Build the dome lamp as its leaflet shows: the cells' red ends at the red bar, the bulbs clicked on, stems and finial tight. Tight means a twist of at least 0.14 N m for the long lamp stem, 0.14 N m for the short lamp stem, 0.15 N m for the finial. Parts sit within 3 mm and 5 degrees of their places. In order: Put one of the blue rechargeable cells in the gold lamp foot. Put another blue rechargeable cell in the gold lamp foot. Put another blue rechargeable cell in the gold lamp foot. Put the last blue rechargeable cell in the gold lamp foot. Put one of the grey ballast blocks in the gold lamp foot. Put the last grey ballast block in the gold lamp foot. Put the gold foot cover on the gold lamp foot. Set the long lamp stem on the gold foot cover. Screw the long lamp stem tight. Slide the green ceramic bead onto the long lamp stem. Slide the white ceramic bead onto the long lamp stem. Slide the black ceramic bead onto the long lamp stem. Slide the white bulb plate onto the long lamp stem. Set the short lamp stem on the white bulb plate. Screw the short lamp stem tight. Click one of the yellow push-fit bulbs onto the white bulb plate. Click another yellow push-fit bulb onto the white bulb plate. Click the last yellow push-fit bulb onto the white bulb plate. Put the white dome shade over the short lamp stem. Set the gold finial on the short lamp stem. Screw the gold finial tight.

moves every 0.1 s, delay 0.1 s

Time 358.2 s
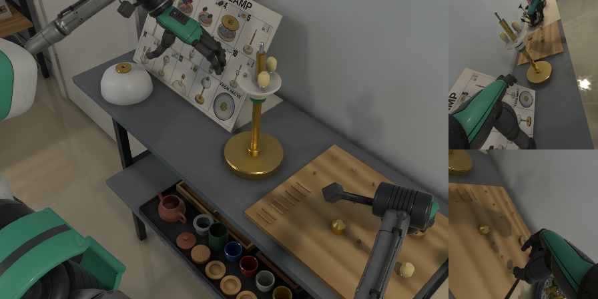C545 R582673366517598491545500590024t515520625i515574626m506543574r490540566l479539560e517628279 L481655470496600499404497529096t515536606i521370607m504370608r488370605l470377586e390643455

R510509489
R505503495500499499500
R501501498
hold
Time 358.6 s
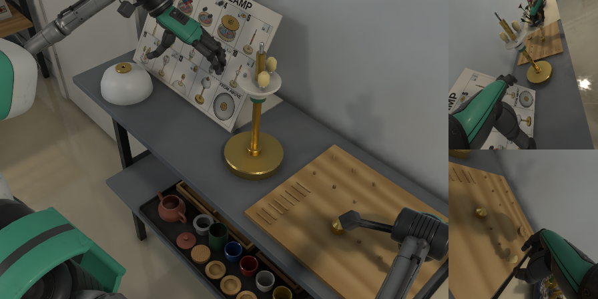C545 R587678360519598491542500591024t515520625i515574626m506543574r490540566l479539560e516629277 L481655470496600499404497529096t515536606i521370607m504370608r488370605l470377586e390643455

hold
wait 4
R500501500t500504500i500496500
R500504500t500506500i500494500
R499508501t500506500
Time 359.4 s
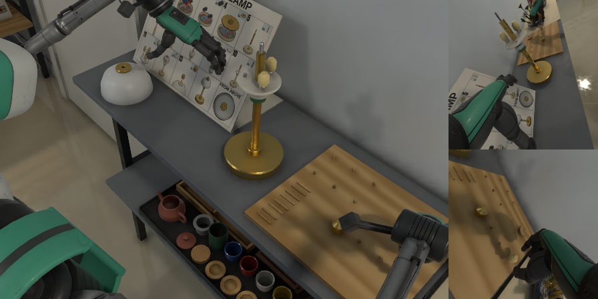C545 R587679360519598491542500591022t515521625i515572626m506543574r490540566l479539560e516629277 L481655470496600499404497529096t515536606i521370607m504370608r488370605l470377586e390643455

R499511501t500506500i500494500
R500512501t500505500i500494500
R500512501t500505500i500494500
R500509501t500505500i500494500
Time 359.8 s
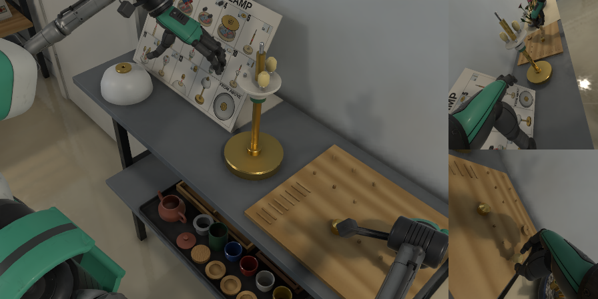C545 R587684360519598491542500591010t515529625i516565626m506543574r490540566l479539560e516629278 L481655470496600499404497529096t515536606i521370607m504370608r488370605l470377586e390643455

R500505500t500506500i500498500
R499503500t500506498i500494498r500500499l500500499
Rt501511496i502489496m500500497r500500497l500500498
Rt502514495i503483494l501500497
